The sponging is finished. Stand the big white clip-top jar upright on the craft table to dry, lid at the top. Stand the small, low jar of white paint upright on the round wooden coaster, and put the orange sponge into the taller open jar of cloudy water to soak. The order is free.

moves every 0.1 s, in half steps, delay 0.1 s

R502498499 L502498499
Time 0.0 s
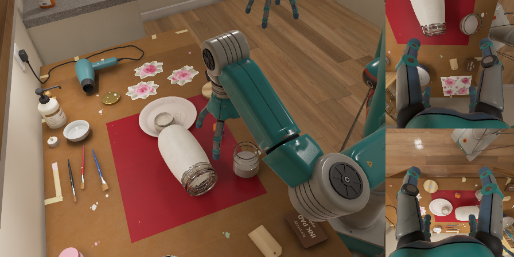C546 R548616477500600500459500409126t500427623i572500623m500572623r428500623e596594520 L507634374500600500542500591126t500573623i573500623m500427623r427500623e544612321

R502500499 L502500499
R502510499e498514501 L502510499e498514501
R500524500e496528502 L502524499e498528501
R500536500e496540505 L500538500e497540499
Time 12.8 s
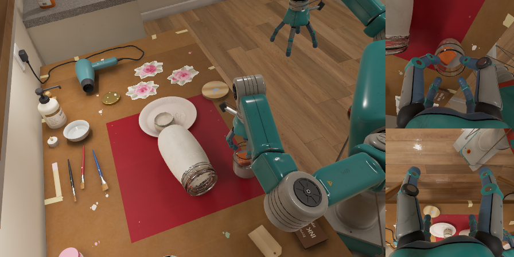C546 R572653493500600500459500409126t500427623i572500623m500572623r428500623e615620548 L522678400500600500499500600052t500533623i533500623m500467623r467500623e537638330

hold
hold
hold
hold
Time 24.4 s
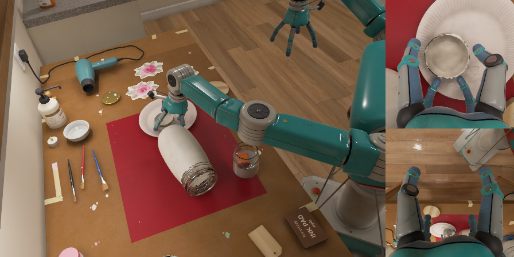C546 R572653493500600500459500409126t500427623i572500623m500572623r428500623e615620547 L461699452473596507442478579084t500561623i572500624m500463623r470500623e528653398

hold
hold
Lt500481501i501500499m500504501r504500501
Li497500501
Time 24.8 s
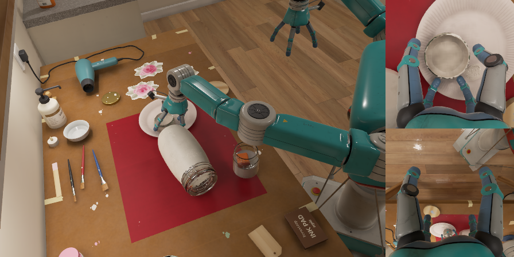C546 R572653493500600500459500409126t500427623i572500623m500572623r428500623e615620547 L461699452473596507442478579084t500560624i572500624m500463623r470500623e528653398

Lt500481500r504500501
Lt500482498i495500501m500504501r504500501
Lt500483497m500504501r504500501
Lt500483496m500504501r504500500
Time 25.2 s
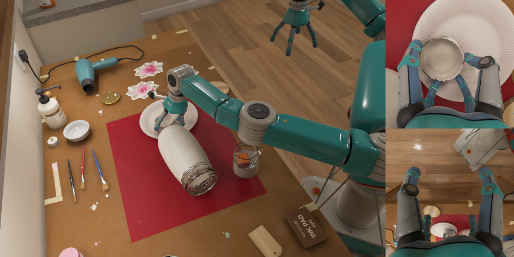C546 R572653493500600500459500409126t500427623i572500623m500572623r428500623e615620547 L461699452473596507442478579056t500537624i569500624m500468624r475500625e528653398

Lt500483495i495500501m500504501r504500500
Li492500502m500504501r504500500
Lt500489497m500504501r504500500
Lt500496499m500504501r504500500
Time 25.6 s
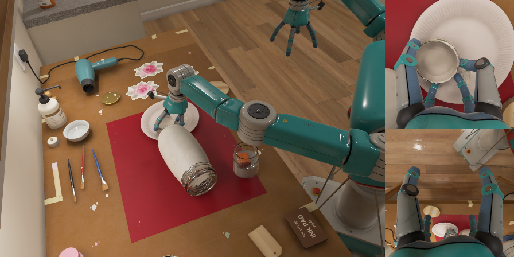C546 R572653493500600500459500409126t500427623i572500623m500572623r428500623e615620548 L461699452473596507442478579048t500526621i572500623m500465627r479500625e528653398

Lt500504501r504500500
Lt500511503m500506500r504500500
hold
Lm500504500r505500500
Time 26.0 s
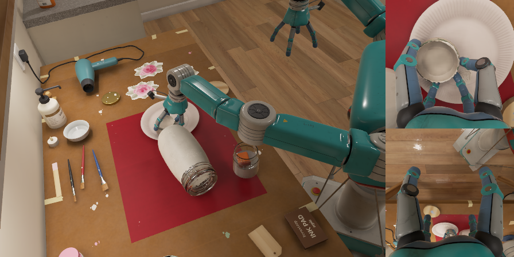C546 R572653493500600500459500409126t500427623i572500623m500572623r428500623e615620548 L461699452473596507442478579053t500532623i571500623m500466628r483500625e528653398

Lt500501500r506500499
Lt500498499
Lm501502500r507500498
Lm501502500
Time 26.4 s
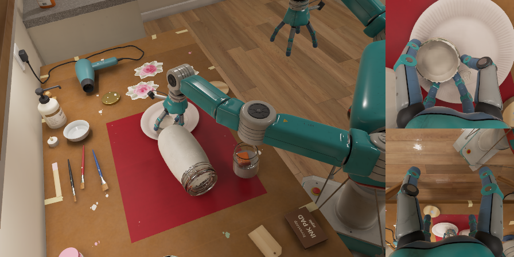C546 R572653493500600500459500409126t500427623i572500623m500572623r428500623e615620548 L461699452473596507442478579055t500535624i571500623m500466628r485500626e528653398

Lt500499500m501502500
hold
hold
hold
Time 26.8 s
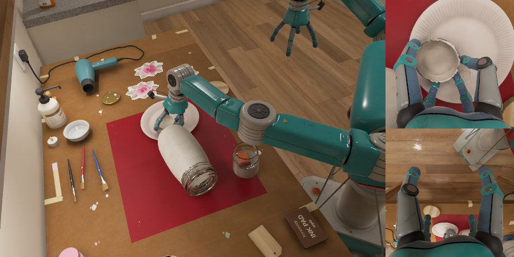C546 R572653493500600500459500409126t500427623i572500623m500572623r428500623e615620548 L461699452473596507442478579054t500533623i571500623m500466628r485500626e528653398

hold
hold
hold
hold
